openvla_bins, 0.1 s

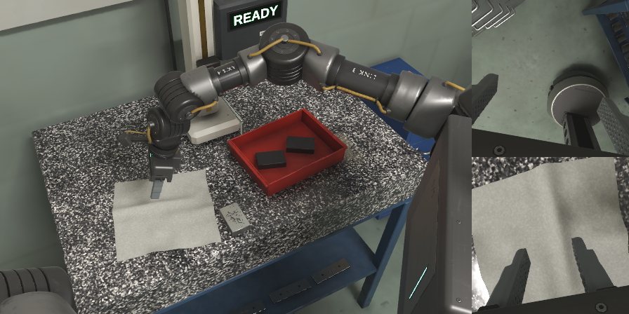R -200 70 1109, -26 71 65, -20 -70 68, 47. L -241 348 605, 1 69 72, 32 -68 65, 110. Camera 940, -1 -69 -72

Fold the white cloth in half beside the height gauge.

126 122 145 128 127 130 114 128 128 128 128 128 128 255
